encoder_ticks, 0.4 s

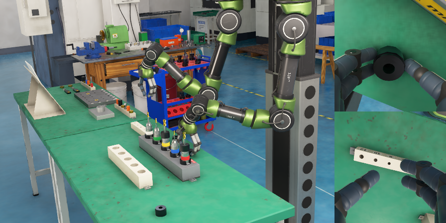R joints 30 11 127 -25 -103 -154, 424 -475 201, 0 0 -100, -34 94 0, 26, tips 0 -22 145, 12 21 147, -12 21 146. L joints -34 0 107 20 -72 149, 421 -57 20, 0 0 -100, 42 -91 0, 33, tips 0 25 146, 12 -25 147, -12 -25 147. Torso joints 666. Base. Camera 1300 1588 781, -41 -86 -29, -89 45 -6
2395,2176,3488,1765,871,300,26,0,-22,145,12,21,147,-12,21,146,1656,2048,3261,2278,1228,3741,33,0,25,146,12,-25,147,-12,-25,147,666,0,0,2048

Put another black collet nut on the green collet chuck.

2395,2176,3488,1765,871,300,27,0,-22,145,12,21,147,-12,21,146,1655,2087,3322,2269,1135,3777,17,0,13,142,12,-17,145,-12,-18,145,666,0,0,2048
